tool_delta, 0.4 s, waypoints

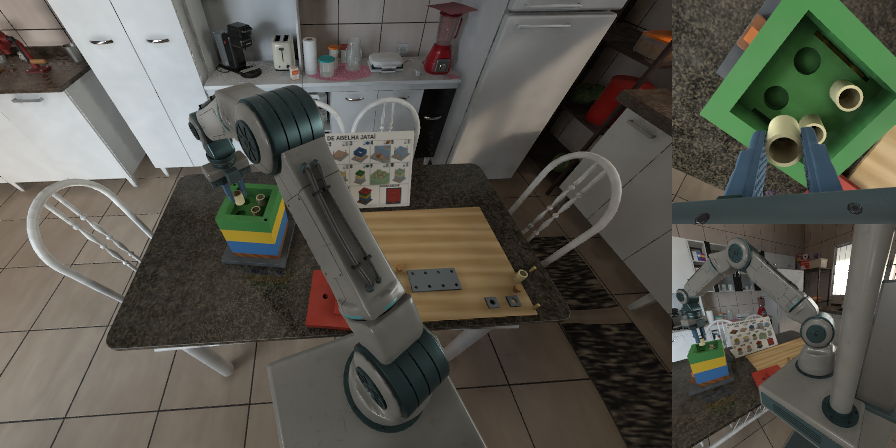R -290 559 571, 0 100 0, 77 0 64, 26. Base. Camera 838, 0 77 64, 100 0 0

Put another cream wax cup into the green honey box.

R513491512500500498474 B500500500
